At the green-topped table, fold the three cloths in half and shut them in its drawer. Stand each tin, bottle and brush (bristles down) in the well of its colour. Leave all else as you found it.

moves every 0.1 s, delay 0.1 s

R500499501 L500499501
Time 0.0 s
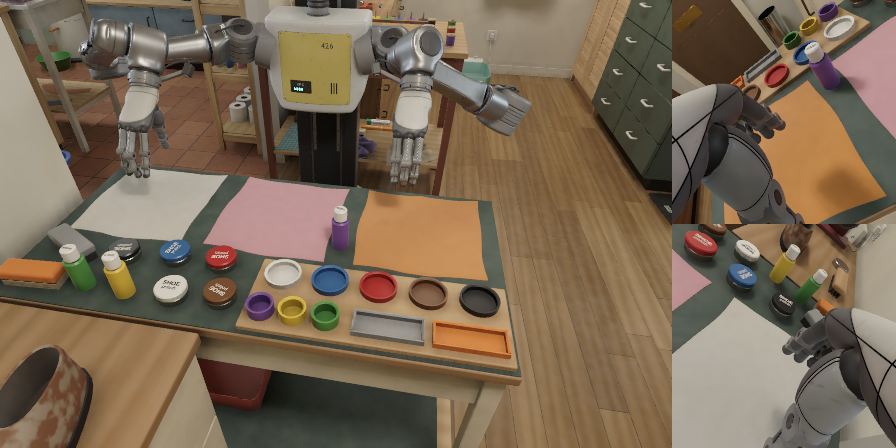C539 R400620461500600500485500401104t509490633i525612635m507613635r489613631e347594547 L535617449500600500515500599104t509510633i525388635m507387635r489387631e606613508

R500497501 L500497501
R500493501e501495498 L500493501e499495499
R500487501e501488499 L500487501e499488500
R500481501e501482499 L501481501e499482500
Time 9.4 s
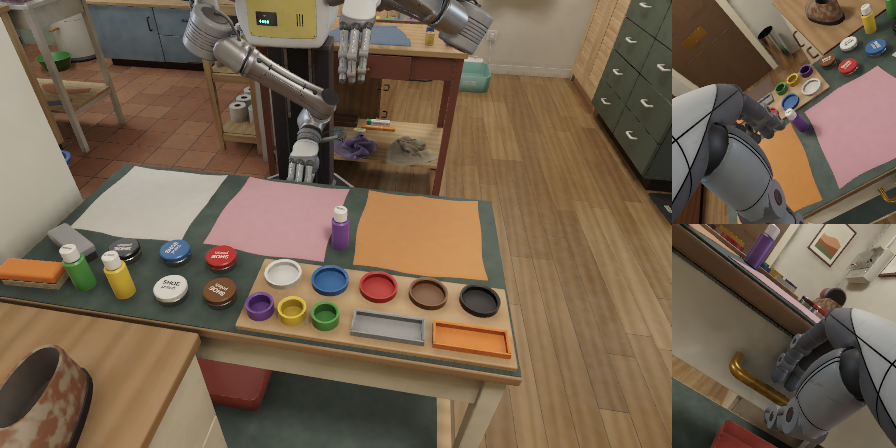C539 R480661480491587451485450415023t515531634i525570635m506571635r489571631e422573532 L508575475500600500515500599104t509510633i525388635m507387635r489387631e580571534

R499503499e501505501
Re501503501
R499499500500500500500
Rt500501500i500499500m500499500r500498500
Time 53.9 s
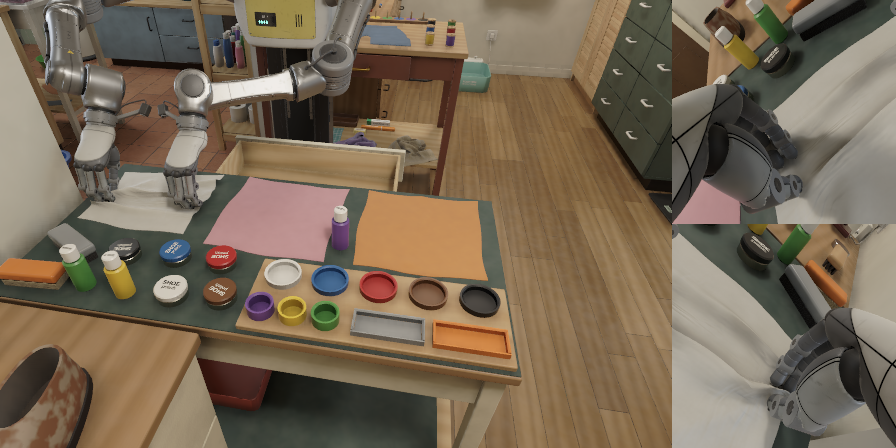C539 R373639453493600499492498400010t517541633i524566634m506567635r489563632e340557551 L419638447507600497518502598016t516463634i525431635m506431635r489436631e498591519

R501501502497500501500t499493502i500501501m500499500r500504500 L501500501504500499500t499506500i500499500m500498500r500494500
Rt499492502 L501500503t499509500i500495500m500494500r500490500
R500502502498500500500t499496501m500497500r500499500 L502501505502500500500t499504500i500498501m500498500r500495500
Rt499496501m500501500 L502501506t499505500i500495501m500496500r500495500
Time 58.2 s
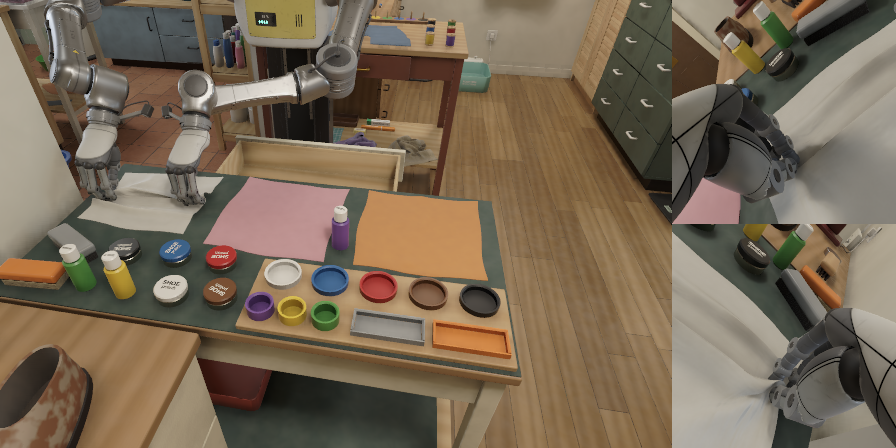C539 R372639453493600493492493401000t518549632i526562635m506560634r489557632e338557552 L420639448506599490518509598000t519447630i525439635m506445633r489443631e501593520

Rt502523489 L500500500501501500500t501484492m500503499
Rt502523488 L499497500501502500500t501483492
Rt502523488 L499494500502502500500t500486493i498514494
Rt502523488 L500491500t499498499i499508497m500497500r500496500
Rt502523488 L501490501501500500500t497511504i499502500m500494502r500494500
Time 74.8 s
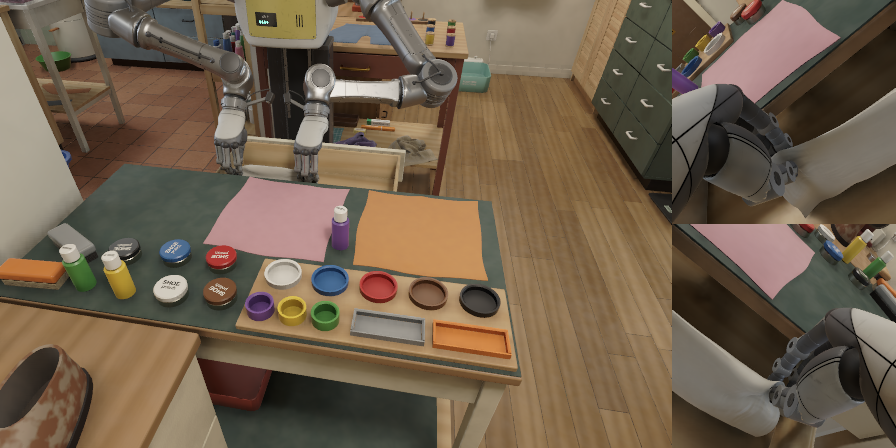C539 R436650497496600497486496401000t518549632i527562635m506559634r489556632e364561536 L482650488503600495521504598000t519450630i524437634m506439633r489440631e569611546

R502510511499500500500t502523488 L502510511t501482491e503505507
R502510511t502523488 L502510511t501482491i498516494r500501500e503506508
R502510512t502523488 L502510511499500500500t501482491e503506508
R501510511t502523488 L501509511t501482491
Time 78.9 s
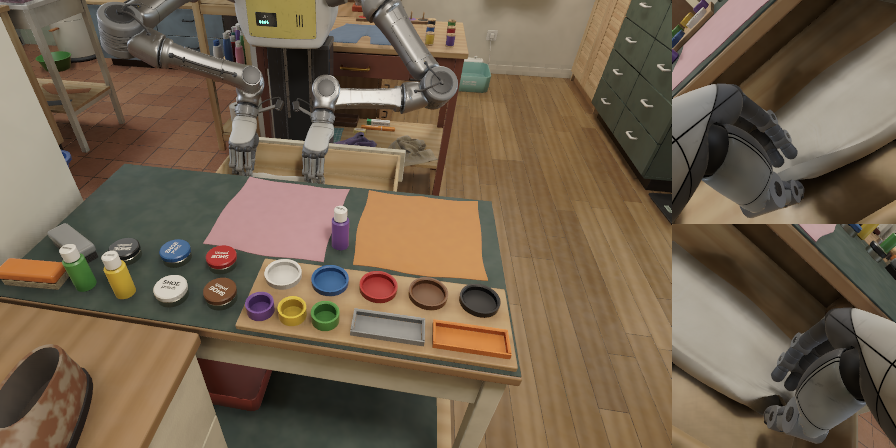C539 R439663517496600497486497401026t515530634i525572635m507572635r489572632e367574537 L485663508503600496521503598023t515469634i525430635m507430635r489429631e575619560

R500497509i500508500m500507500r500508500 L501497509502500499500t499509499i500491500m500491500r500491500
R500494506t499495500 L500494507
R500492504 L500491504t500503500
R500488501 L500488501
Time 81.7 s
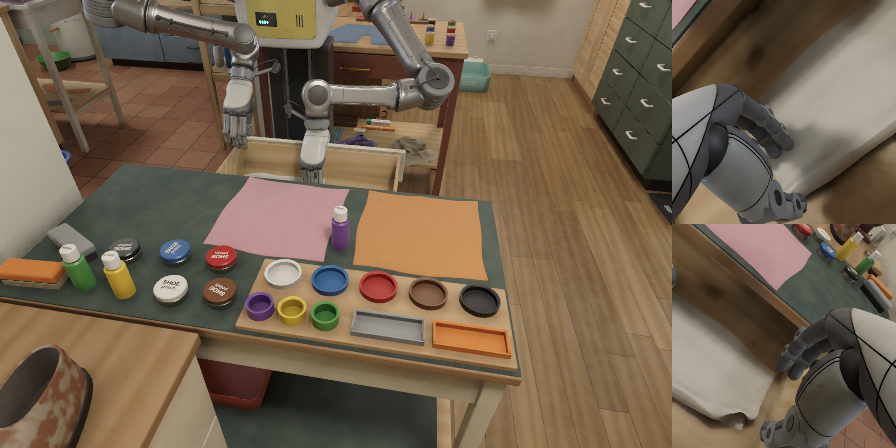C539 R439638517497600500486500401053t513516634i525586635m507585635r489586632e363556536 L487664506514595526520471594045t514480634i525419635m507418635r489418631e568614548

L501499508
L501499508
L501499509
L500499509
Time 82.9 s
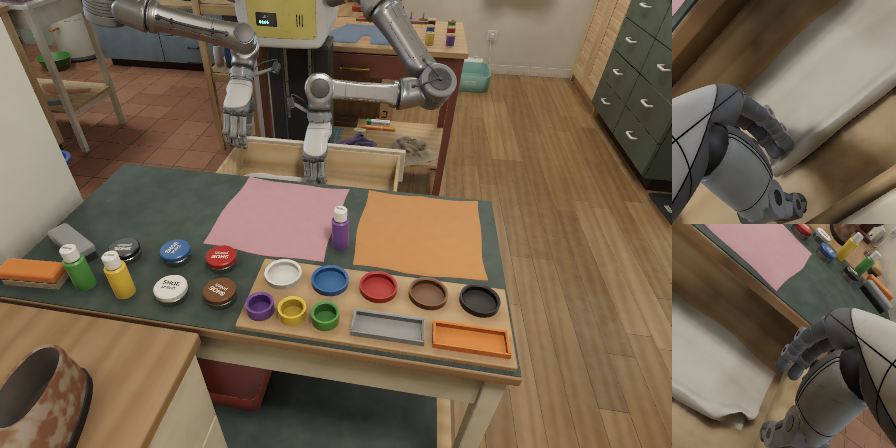C539 R439638517497600500486500401053t513516634i525586635m507585635r489586632e363556536 L488663514514595526520471594045t514480634i525419635m507418635r489418631e571615551

L499489500
L499487498
L499483496e499490490
L499480495
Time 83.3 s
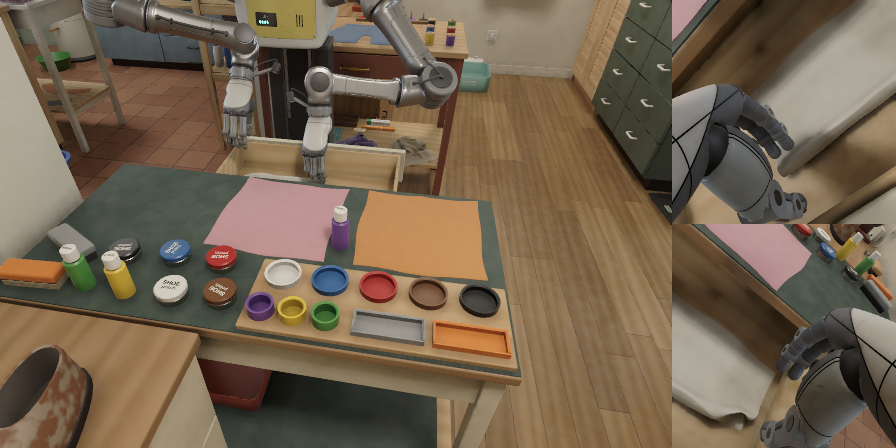C539 R439638517497600500486500401053t513516634i525586635m507585635r489586632e363556536 L488658514514595526520471594045t514480634i525419635m507418635r489418631e571613550

L498480496
L498482496
L499486497
L499491498
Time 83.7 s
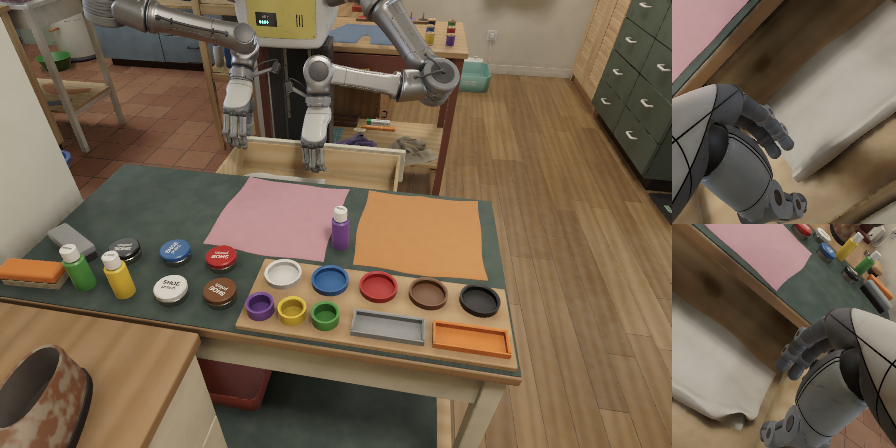C539 R439638517497600500486500401053t513516634i525586635m507585635r489586632e363556536 L487651512514595526520471594045t514480634i525419635m507418635r489418631e570609546

L499495499
hold
L500499501
hold
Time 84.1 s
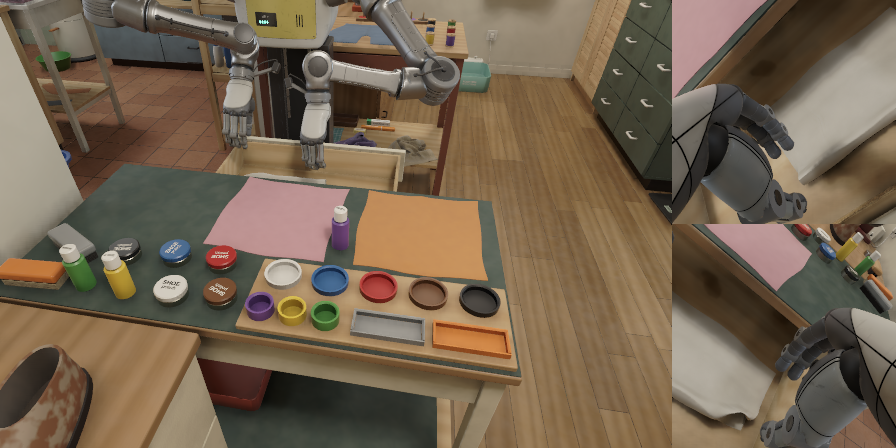C539 R439638517497600500486500401053t513516634i525586635m507585635r489586632e364556536 L487648511514595526520471594045t514480634i525419635m507418635r489418631e570608545

R499500501t500499500m500501500 Lt500501500i500499500m500499500r500499500
R499502498 L499500498498500500500
R499505494499500500500t500498500i500501500m500502500r500501500 L497501494496500501500i500499500r500499500
R498508490498500500500i500502500r500502500 L496503490494500503500t500502500i500498500m500498500r500498500
R498511486497500500500 L495505486492500504500
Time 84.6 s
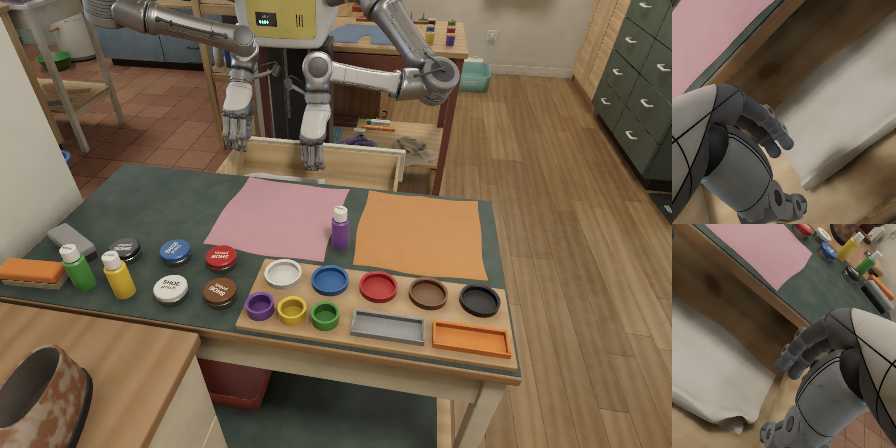C539 R439639515496600499486499401055t513515634i525586635m507587635r489587632e364556536 L487649509513596523520475595047t513481634i525418635m507417635r489417631e570609545

R498514482497500499500t500497500i500503500m500502500r500503500 L494505483490500504500t499505500i500496500m500496500r500495500
R497517480496500499500t500499500i500501500m500501500r500501500 L493506480489500505500t500501500i500499500m500499500r500499500
R496518479496500499500t499497500i500503500m500504500r500503500 L493507479488500506500t499504500i500496500m500497500r500496500
R496517479496500499500t500499500i500501500m500502500r500501500 L494507479487500506500t500501500i500499500m500499500r500499500
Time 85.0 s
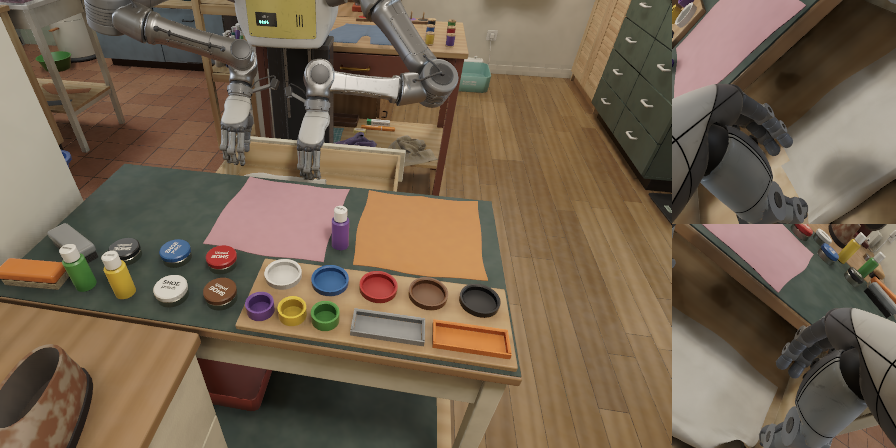C539 R438646507497600495486495401059t512513634i525588635m507588635r489589632e363560536 L484652500507599509521489597053t513484634i525415635m507414635r489414631e570611547

R497517479496500499500t499496500i500504500m500504500r500504500 L494507480487500505500t499504500i500495500m500496500r500496500
R498517480495500499500t500498500i500501500m500501500r500501500 L494508481488499505500t500501500i500499500m499499500r500499500e499508507
R498516484t499496500i500503500m500503500r500503500 L495509485490499505500t499504500i500496500m499496500r500496500
R498515488497500500500t500498500 L496509489493500504500t499505500i500495500m500495500r500495500
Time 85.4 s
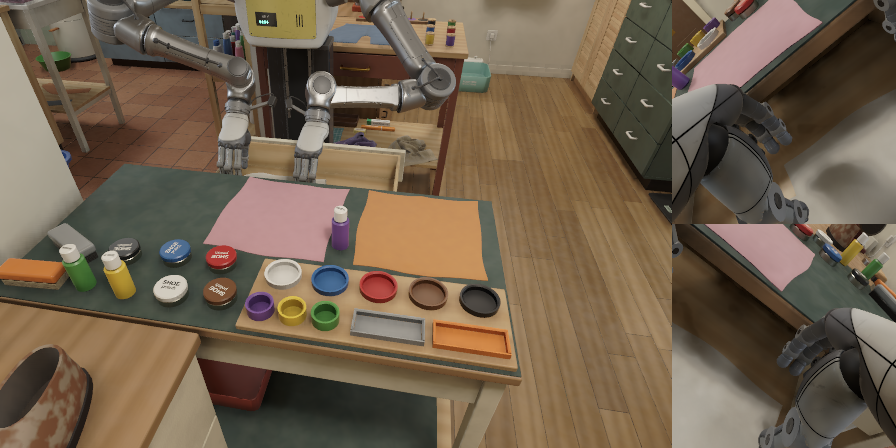C539 R437654498498599490486490402065t512510634i525591635m507592635r489592632e364565536 L481655491500600492521507598059t512487634i525411635m506411635r489411631e570615550

R498513493 L498510494
R499513497 L499511497
R499514497 L499513498
R499515497m499502500 L499513498
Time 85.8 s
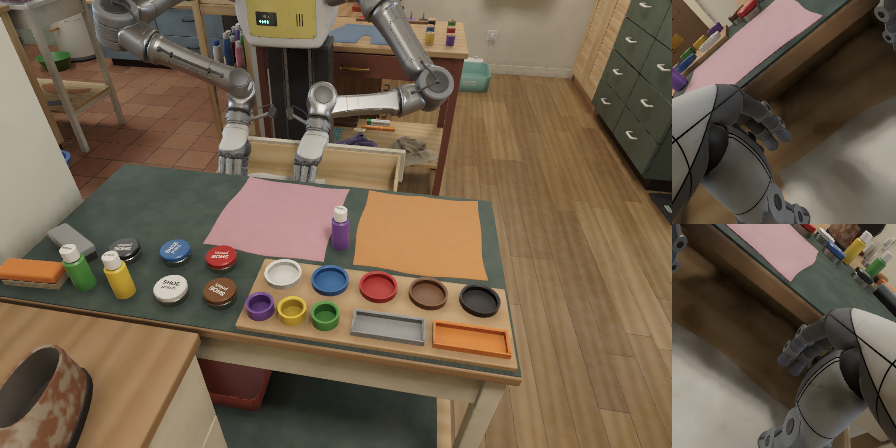C539 R437659495498599487486487402068t512509634i525593635m507592635r489594632e365569537 L480660488497599488521512597069t512491634i525406635m507407635r488406631e569617553

R498514497m499503500 L499512499
R499511499 L499509501
R499506501 L500506501
R500503502m501500500 L500504501
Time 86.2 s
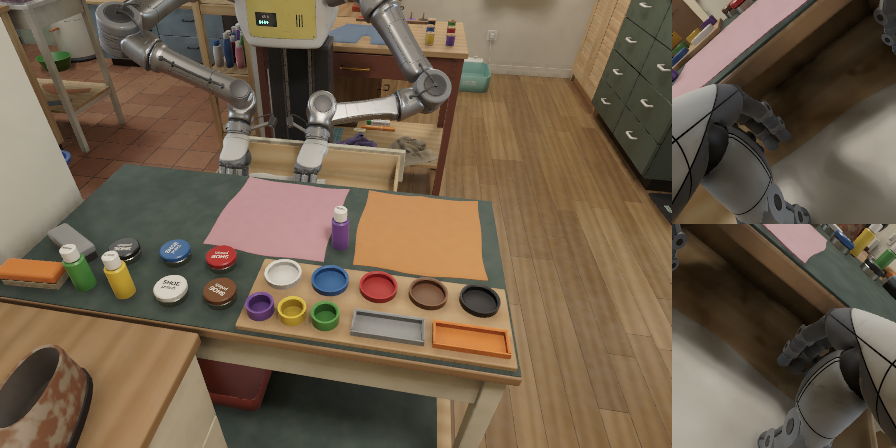C539 R436665494498599488486488402069t512509634i525593635m506594635r489594632e367573537 L480665487497599488521512597069t512491634i525406635m507407635r488406631e568620554

R500502502 L500502502
R500501503 L500500504
R500501504t500499500 L500500506
R500501505t500498500 L500500508
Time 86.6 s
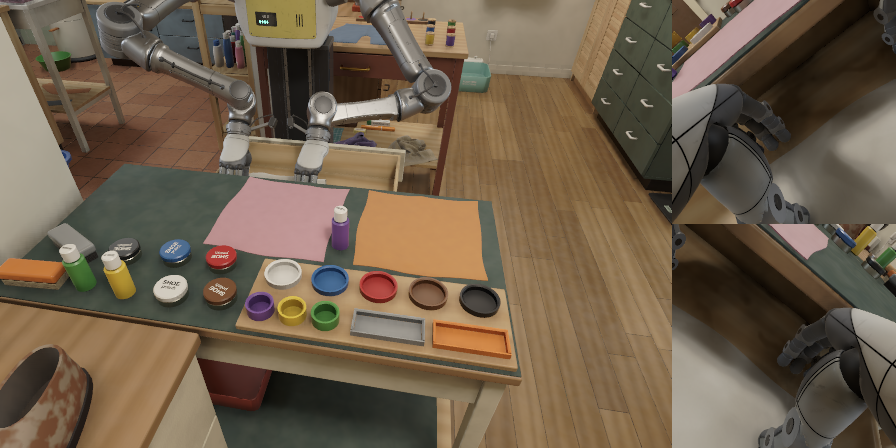C539 R436666494498599488486488402068t512510634i525593635m507594635r489594632e367574537 L480666488497599488521512597068t512491634i525406635m507407635r488406631e568620555

R501501507 L501500510t500502499
R501500508t499496499 L502500511
R501500508 L502500511
R501501508 L501500511t500503500e503500503
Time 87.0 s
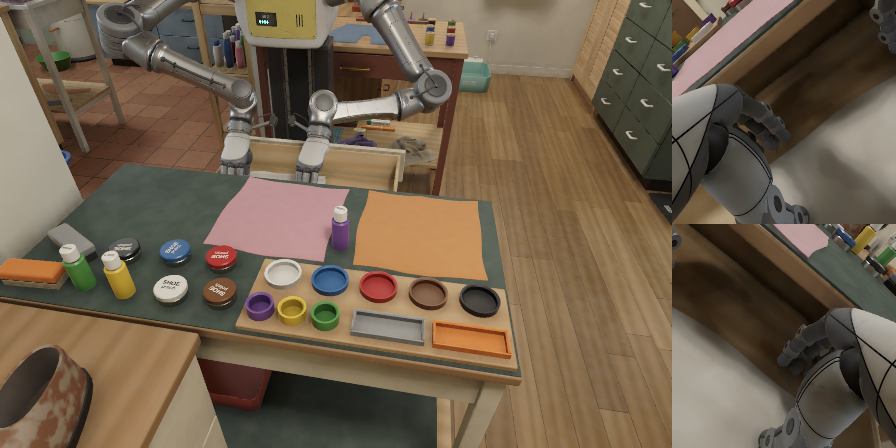C539 R437666497498599488486488402069t512509634i525593635m507594635r489594632e367574537 L481666492497599488521512597068t512491633i525406635m507407635r488406631e570621557

R501500508t500497500 L501500511e503500502
R501500508 L501500511
R500500507 L501500510
R500500506 L501500508
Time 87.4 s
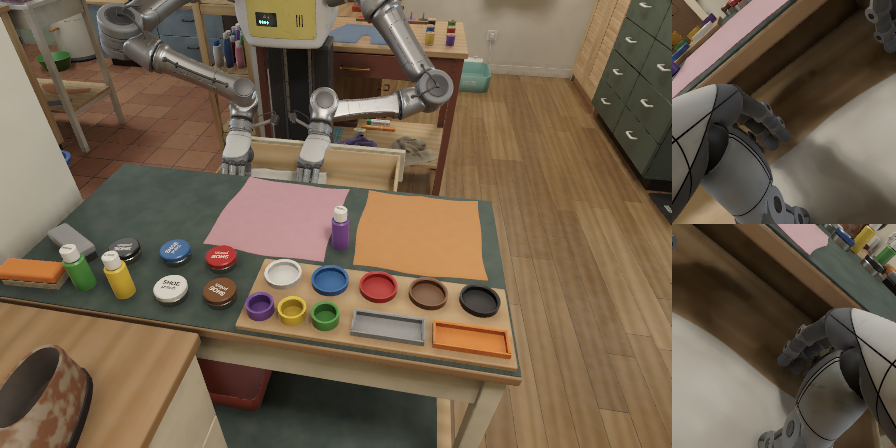C539 R437666499498599488486488402070t512507633i525593635m507594635r489594632e366575537 L481666496497599488521512597070t512492633i525406635m507407635r488406631e571621559

R500500505 L501500506
R500500504t500499501 L501499505t500501501
R500497503 L500496503
R500493502 L500493502
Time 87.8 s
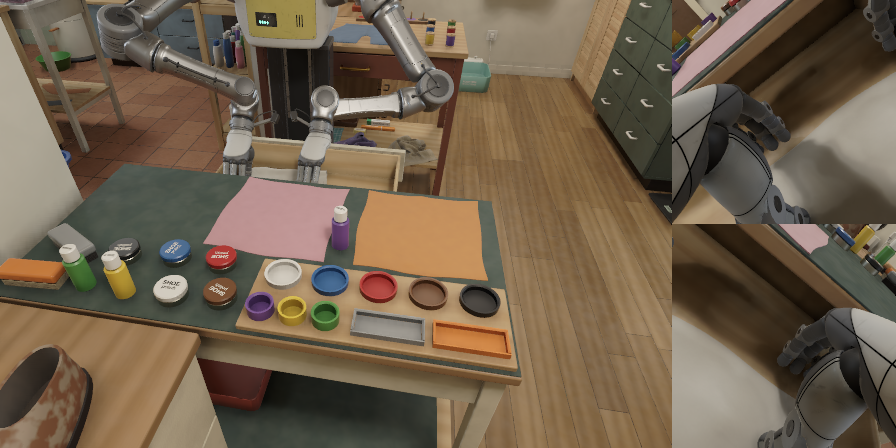C539 R437666501498599488486488402070t512507634i525593635m507594635r489594632e366575537 L482666498497599488521512597070t512493634i525406635m507407635r488406631e572622560

R500490501 L500490501
R500489501t500502500 L499489500t500499500
R500486500e495495501 L499486500
R499483499e494493501 L499483499
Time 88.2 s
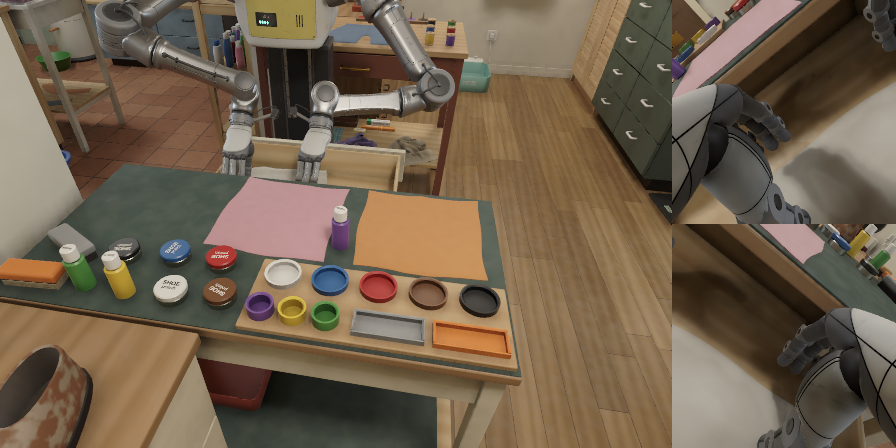C539 R438662501498599488486488402071t511507634i525593635m507594635r489594632e366573537 L482662498497599488521512597070t511493634i525406635m507407635r488406631e572621560

R498480499e496489500 L499479499
R499478499e497486499 L499478499
R500479499e496486499 L499479499
R500482500e498488499 L500482499
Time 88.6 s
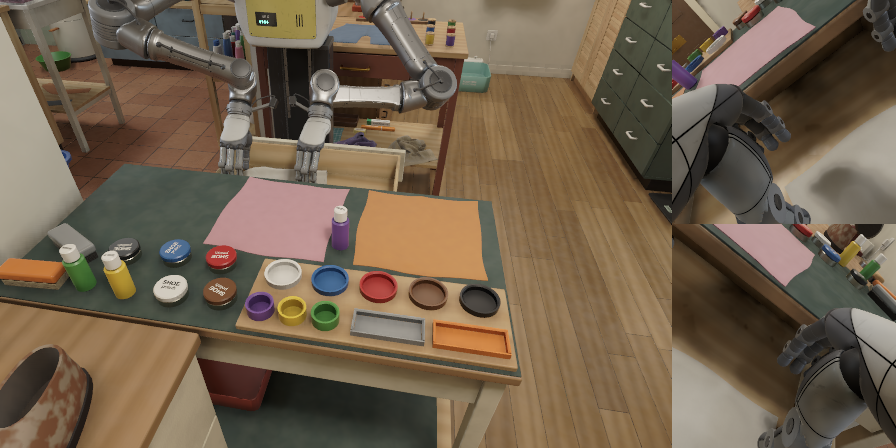C539 R437653500498599488486488402070t512508634i525593635m507594635r489594632e364568537 L482653498497599488521512597070t511492634i525406635m507407635r488406631e572618556

R500486500e499490499 L500485500
R500490500 L499489500
R499495500 L499495501
L499498501
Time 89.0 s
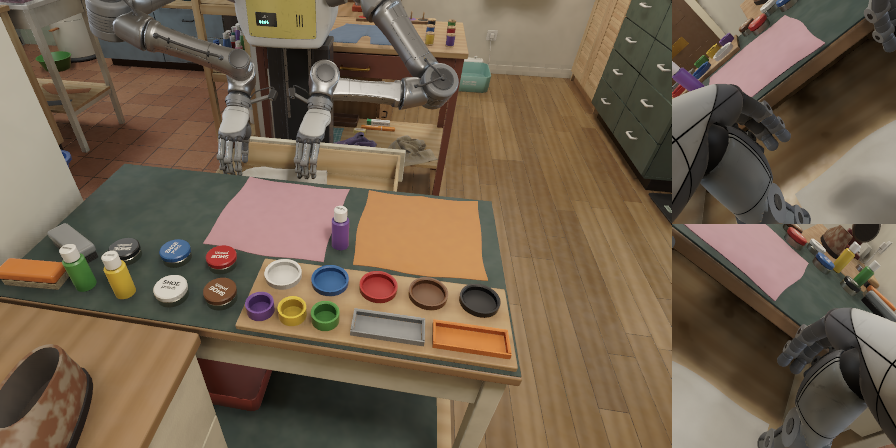C539 R437648500498599488486488402070t512508634i525593635m507594635r489594632e363564537 L482648497497599488521512597070t511492634i525406635m507407635r488406631e573616554

R499499501
hold
R500499501500499500500 Li500501500
R502500501500497500500 L501500501m500501500
R503500501501495501500 L502501500t500495500i500504500m500502500r500501500
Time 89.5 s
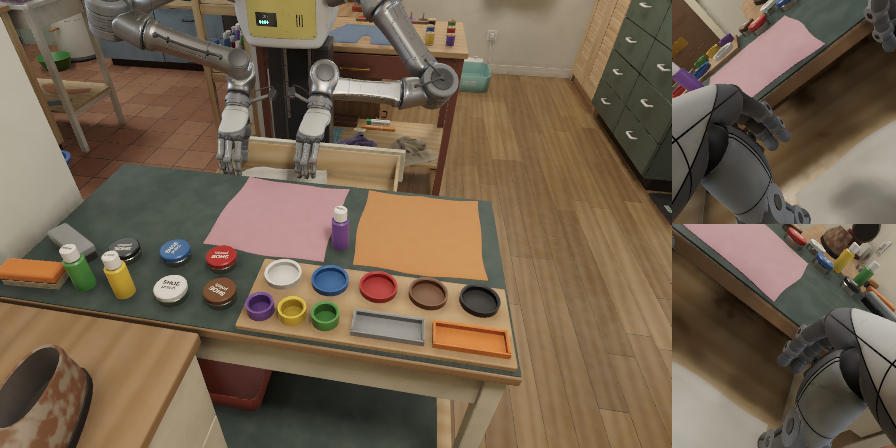C539 R437648500498599488486488402070t512508634i525593635m507594635r489594632e363563537 L482648497497599488521512597070t511492634i525406635m507407635r488406631e572616554

R506501501502492501500 L504503499499500500500t500499499i500501500m500501500
R508502501503488502500 L505504498t500499500i500502500m500501500r500503500
R510503501503485503500 L506505498499500500500t500492500i500506500m500504500
R511503501504484503500 L507506498t500497500i500502500m500503500r500503500
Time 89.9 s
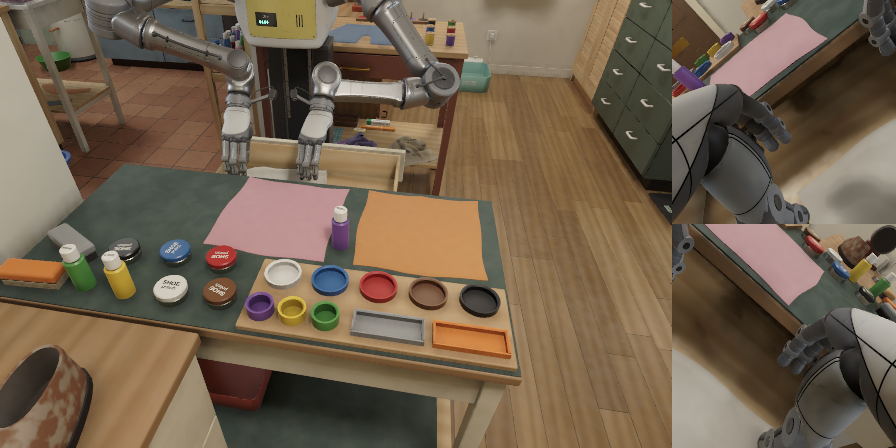C539 R440649500497600491498490400070t512508634i525593635m507594635r489594632e364562536 L483650496497599487521513597066t512490634i525409635m507408635r488407631e574616555

R511503502504483502500 L507507498499500500500t500496500i500502500m500501500
R511503502504483502500 L507506497t500501500m500501500
R511503501504483503500 L507506497499500500500t500498500i500502500r500502500
R512503501504483503500 L507506498t500494499i500504500m500502500r500504500e506497504
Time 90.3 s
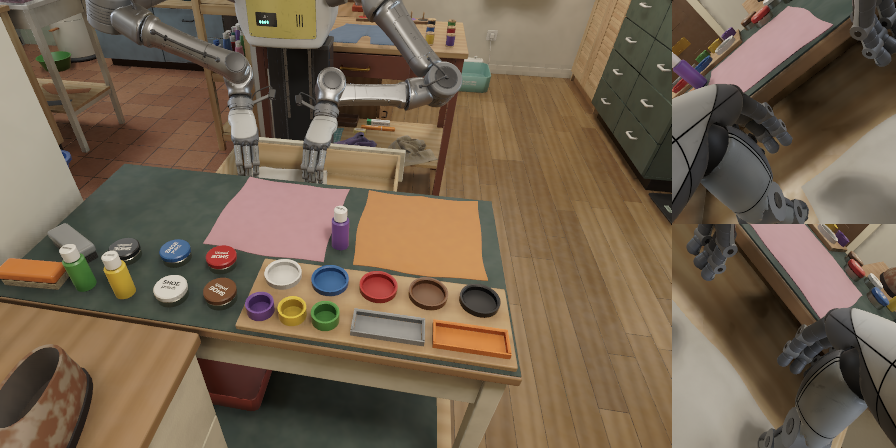C539 R445651500494600495523497403070t512508634i525593635m507594635r489594632e365559535 L486653495497599487521514597058t513486634i525412635m507411635r489410631e576616557

R512503501504483502500 L506507498498500501500t500498500i500502500m500503500r500503500e505498504
R512504502505483502500 L506507498t500497500i500502500m500502500r500502500
R512504502505483503500 L504506499t500502500i500499500m500502500
R511503501504483503500 L503504500
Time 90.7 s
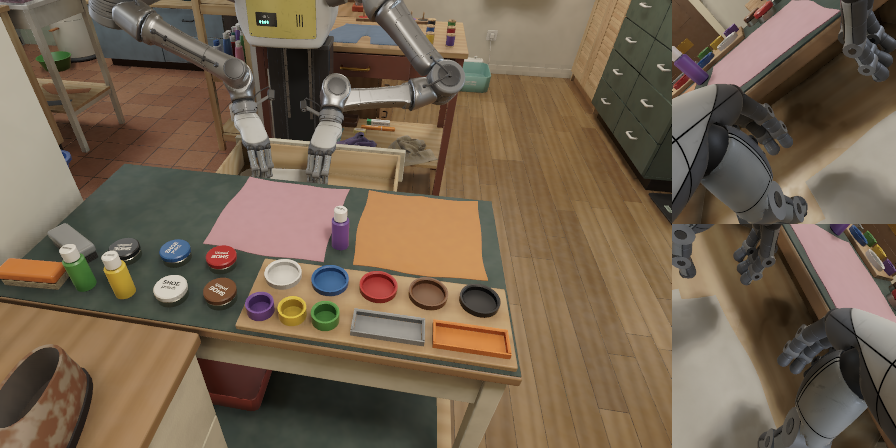C539 R450653501490600500547504412070t512508634i525593635m507594635r489594632e369555534 L489656494497599485521516597052t513483634i525415635m507413635r489413631e579615560

R510503501504483503500 L501504500
R510503501504484502500 L501504500
R508506501503488501500 L500504501
R505508501502492501500 L500504501
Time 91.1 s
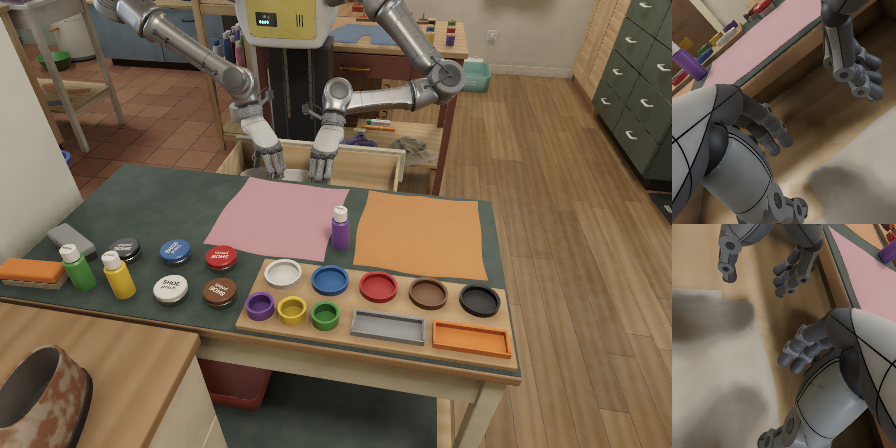C539 R455655501485599502567512427070t512508634i525593635m507594635r489594632e375552532 L490658493497599485521516597054t513484634i525414635m507414635r489413631e579615561

R503510502 L499504501
R501512502 L499504501
R499513502 L500504501
R499512501 L500504501
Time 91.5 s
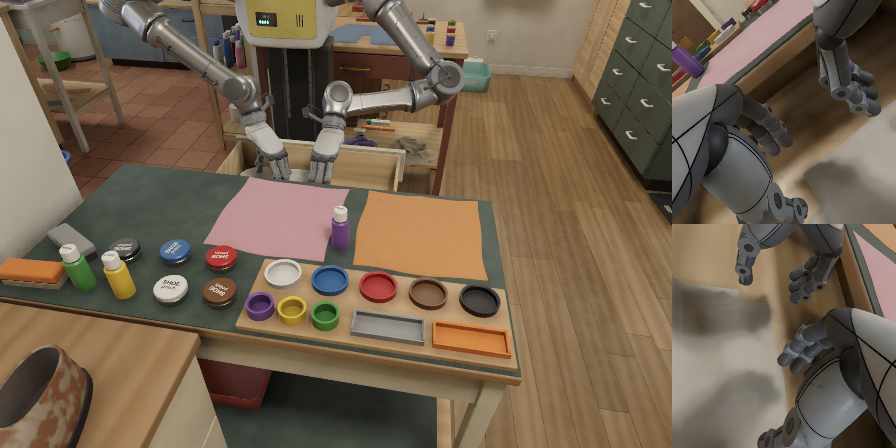C539 R456659501483599503572514432070t512508634i525593635m507594635r489594632e378554531 L490660493496599485521516597054t513484634i525414635m507414635r489413631e579616561

R499511501 L499504501
R500509501 L499503501
R500507501 L499502501
R499505501 L500501501
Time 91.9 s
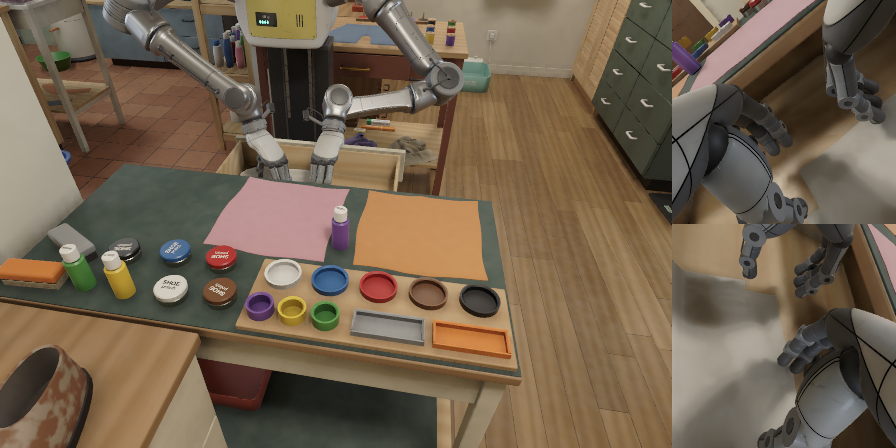C539 R456664501484599503572514432070t512508634i525593635m507594635r489594632e379558531 L490662493497599485521516597054t513484634i525414635m507414635r489413631e579617562

hold
hold
Ri500501501
hold
L499499501
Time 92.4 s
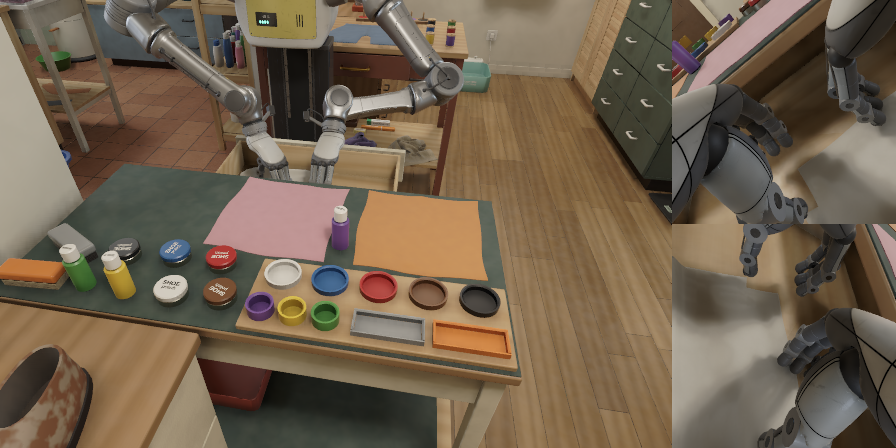C539 R456665501484599503572514432070t512508634i525593635m507594635r489594632e379559531 L491663493496599485521516597054t513484634i525414635m507414635r489413631e579617563

R499501501 L499500502
R499502501 L500501504
R499503501 L500502506
Ri500502500 L500503508
L500506506
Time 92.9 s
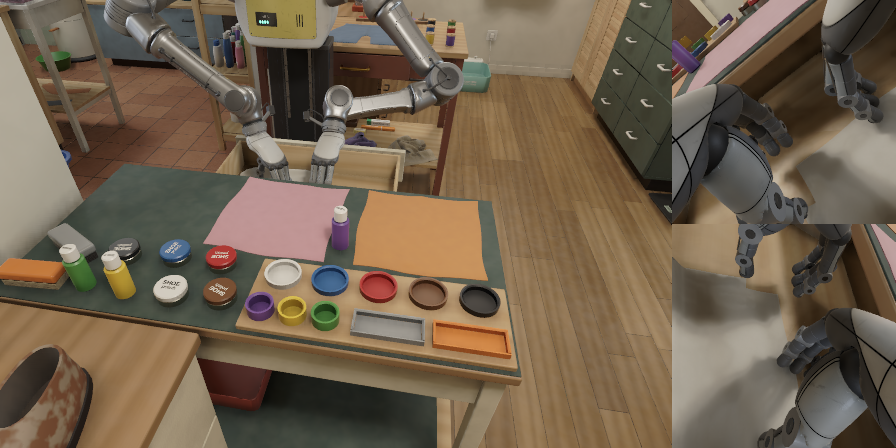C539 R456665501484599503572513432069t512508634i525592636m507594635r489594632e379559531 L491663494496599484521516597054t513484634i525414635m507414635r489413631e579618563

Ri500503500 L500508504
Ri500504499 L499506501
L499504500
hold
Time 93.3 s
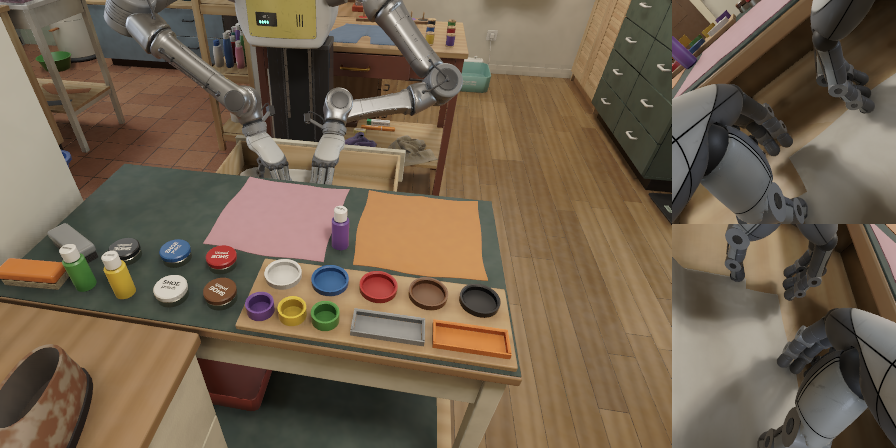C539 R456666501485599503572513432070t512508634i525592636m507594635r489594632e378559531 L491666496497599485521516597054t513484634i525414635m507414635r489413631e579619565

L499504499
L499504496t500500501
L498504494
Ri500504501 L498504493
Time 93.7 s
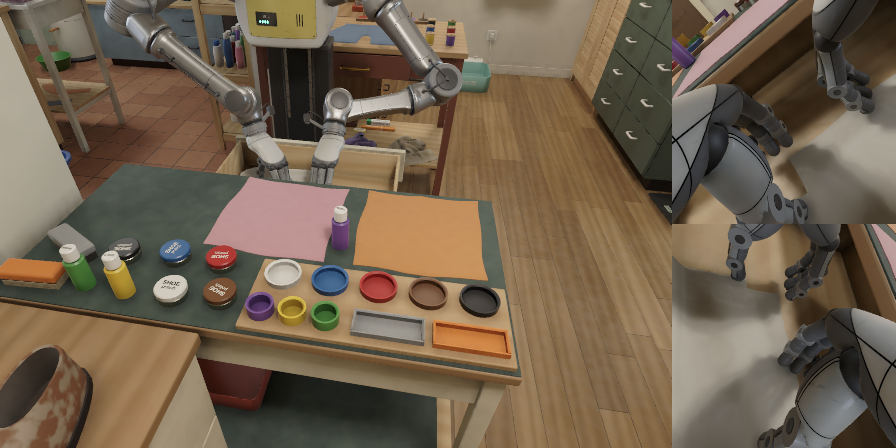C539 R456666501484599503572513432070t512508634i525593635m507594635r489594632e379560531 L491666495497599485521515597056t513486634i525414635m507414635r489413631e578619564

L499505493t501495500e497500496
L499505492t501493500
Ri501503500 L499505492t501492500
L498504492t501492500
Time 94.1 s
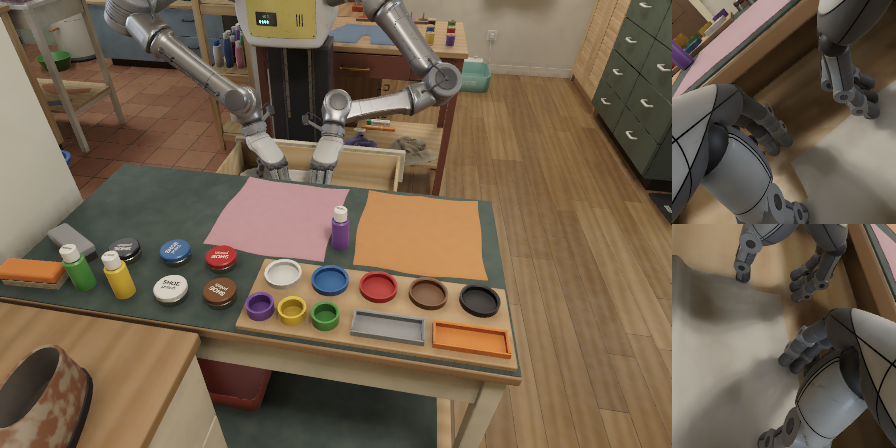C539 R456666501485599502572513431070t512508634i524594636m507594635r489594632e378560531 L490666493497599486521514597058t512488634i525414635m507414635r489413631e577618562

Ri502503500 L498504492t501492500
L499504492t501492500
Ri502503500 L499504492
L499504492
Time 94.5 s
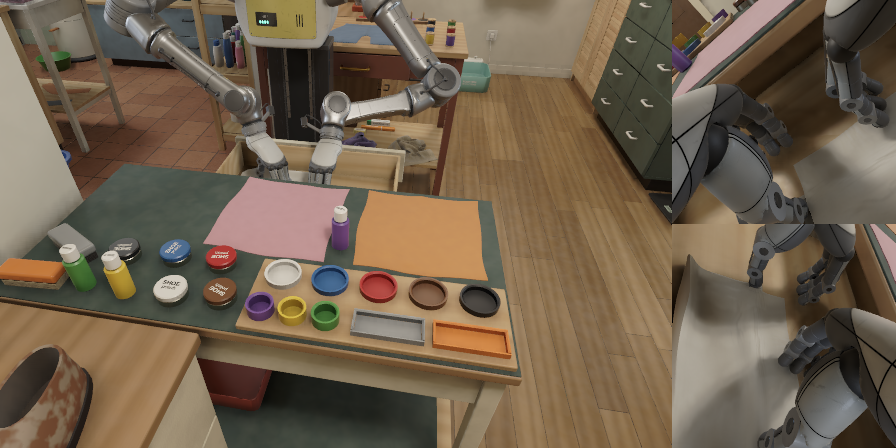C539 R456666501485599502572513431070t512508634i524594636m507594635r489594632e378560531 L489666489497599486521514597053t513484634i525414635m507414635r489413631e576618560

L499504492
Ri502502500 L499504493t500497500
L499504494t500498500
L499504496t500499500
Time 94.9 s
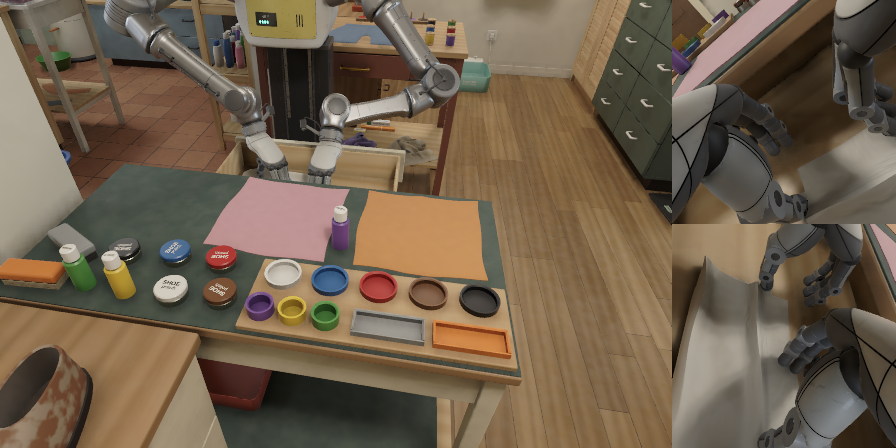C539 R456666501485599502571513431070t512508634i524594635m507594635r489594632e378560531 L489666486497599486521515597051t513481634i525414635m507414635r489413631e575618559

Ri502502500 L499504497
Lt500499500
Ri502502500 Lt500499500
Lt500499500
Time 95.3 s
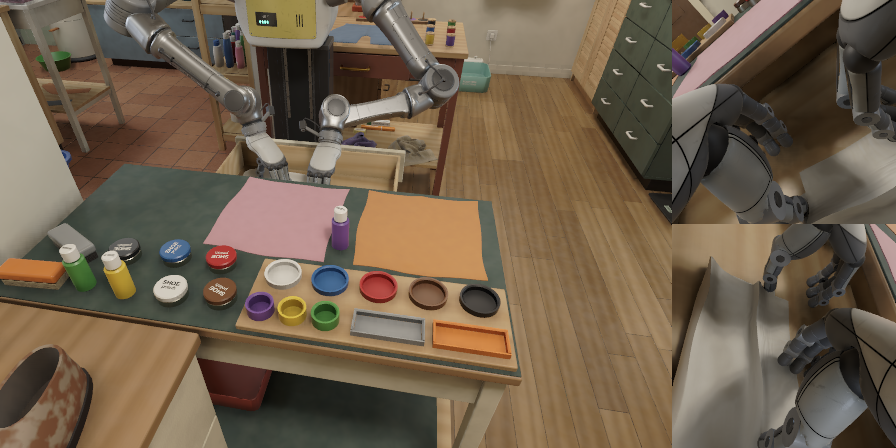C539 R456666501484599502571513431070t512508634i525594635m507594635r489594632e378560531 L488666485497599485521515597052t513483634i525414635m507414635r489413631e574618558

hold
Lt500500501
L500502500
L500501500
Ri502501500 L499499500
L499496501
L495494501t500500499
L491493502t500501499
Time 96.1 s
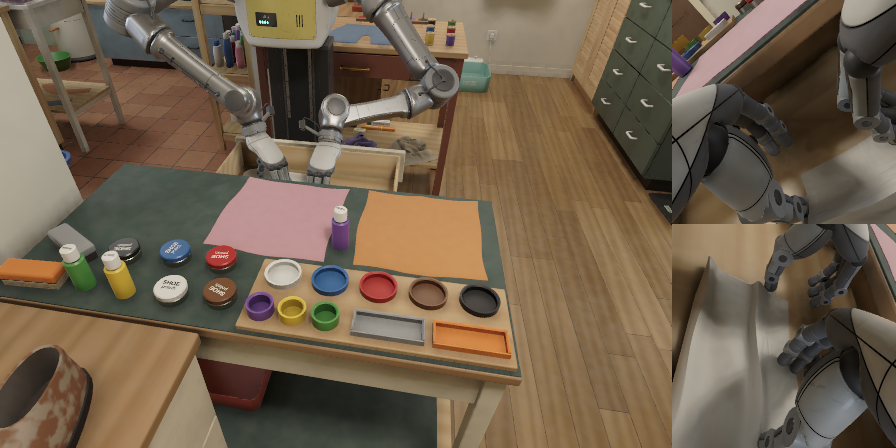C539 R456666501485599502571513431070t512508634i525594635m507594635r489594632e378559531 L488665484497599485521515597053t513483635i525414635m507414635r489413631e574618558

L486495502e490502492
Ri501502501 L485498503e488503492
L487500505e489504496
L490499509e492505499
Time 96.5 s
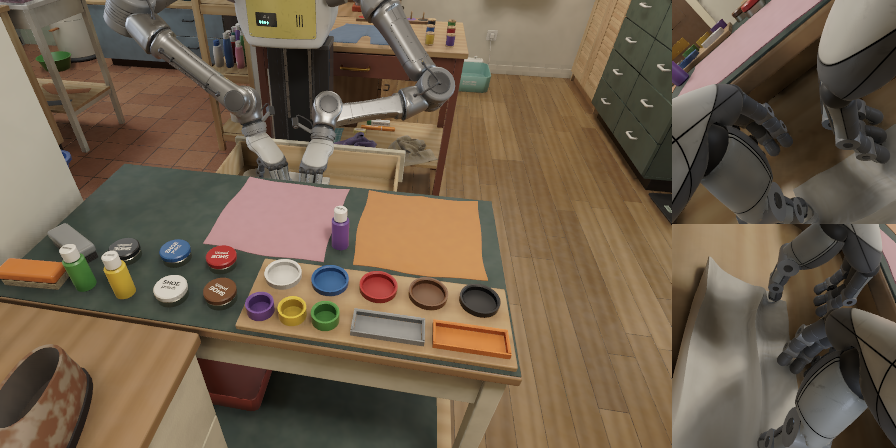C539 R456666501485599502571513431070t512508634i525594636m507594635r489594632e378559531 L483664485497599485521516597053t513484634i525414635m507414635r489413631e571619556

L495499512e497504502
Ri501502500 L499499513
L501500513
L501500514
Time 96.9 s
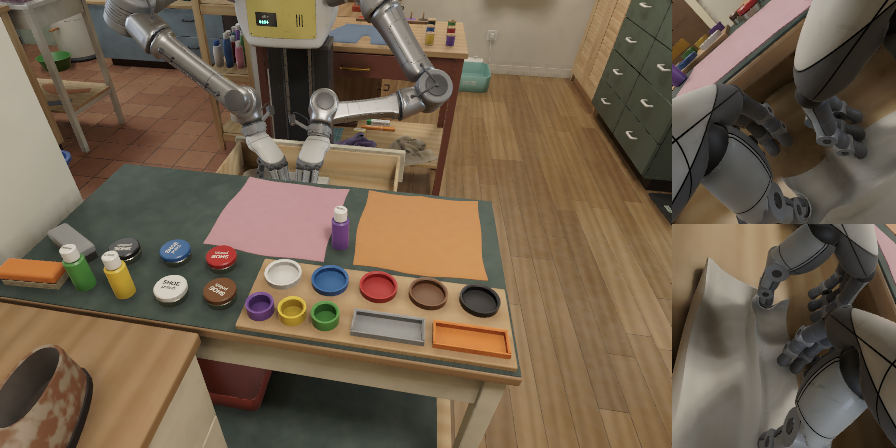C539 R456665501485599502571513431070t512508634i525594636m507594635r489594632e378559531 L481663490496599485521516597053t513484634i525414635m507414635r489413631e570620557

L501499514
Ri500502499 L500499514
L500500513
L500499513
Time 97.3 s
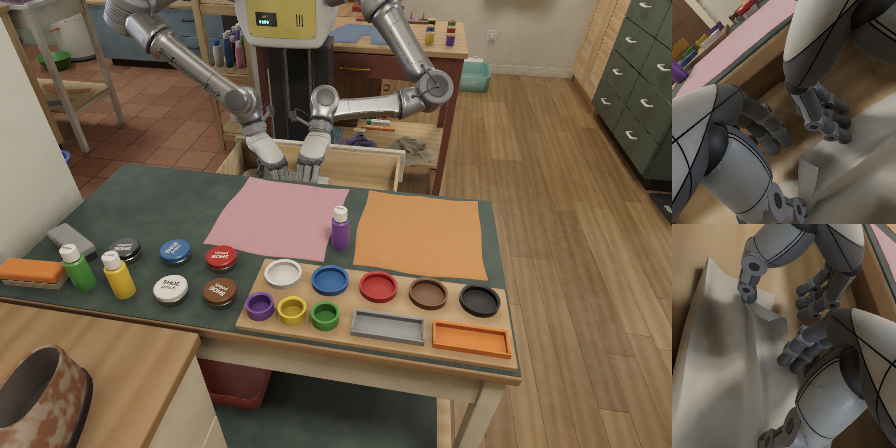C539 R456666501485599502572513431070t512508634i525594635m507594635r489594632e378559531 L482663496496599484521516597053t513484634i525414635m507414635r489413631e571622560

L501499513
L501499513
L501495512e503499502
Ri501501501 L502491511e504496499
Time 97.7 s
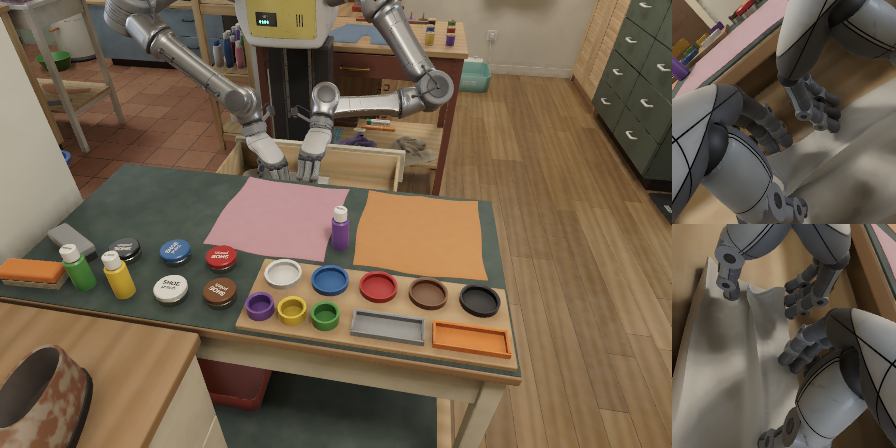C539 R456666501484599503572513431070t512508634i525594635m507594635r489594632e378559531 L482663501496599484521516597053t513484634i525414635m507414635r489413631e572623563

R499500502 L502487507
R499498502 L502483504
R500494502 L502481502
R500490502 L503480501
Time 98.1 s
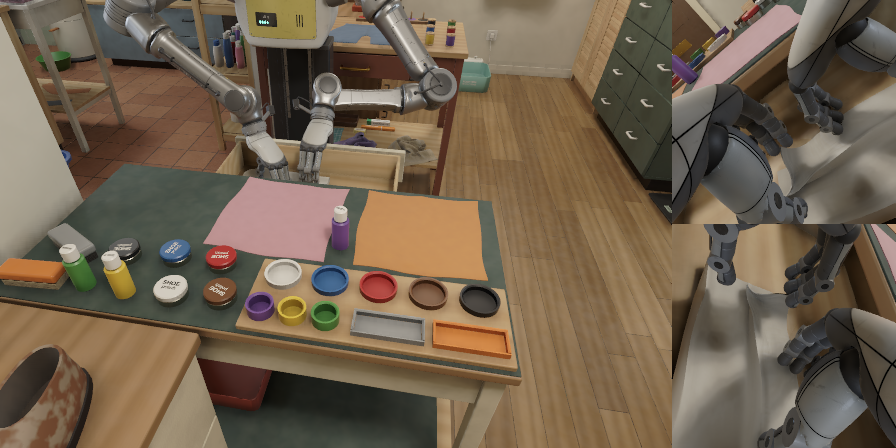C539 R456665501484599503572513431071t512508634i525595636m507594635r489594632e378559531 L483658503496599485521516597054t513484634i525414635m507414635r489413631e574621562

R499487501i500499500 L506480499
R499486501 L509479496
R499484502500503499500i499499500 L512478492e510482491
R499483504500506499500m500499500 L514478490e512480492
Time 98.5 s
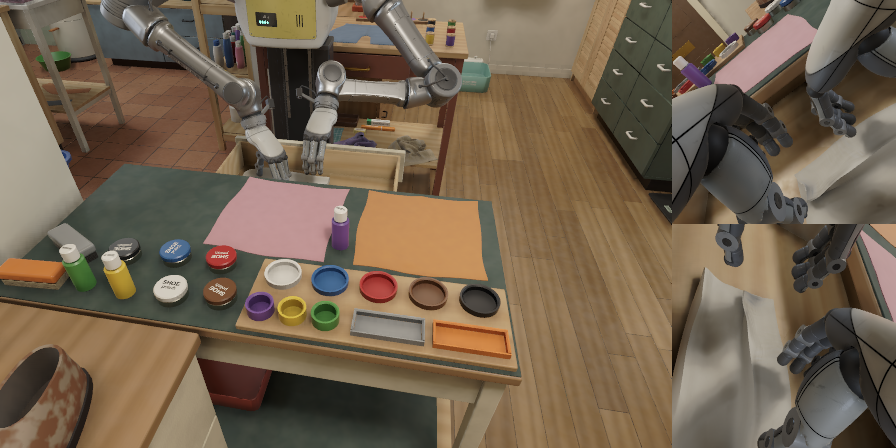C539 R456660501484599503571514431071t512508634i525594636m507594635r489594632e378555531 L486649502496599485521516597054t513484634i525414635m507414635r489413631e577618561

R497481506499510499500t500501500 L513479490e511481493
R497478507498514498500t500506500i500497500m500498500r500499500 L511482492
R497477508498516498500t500501500i500498500 L508486493
R497476507498516498500t500503500m500498500 L506490496
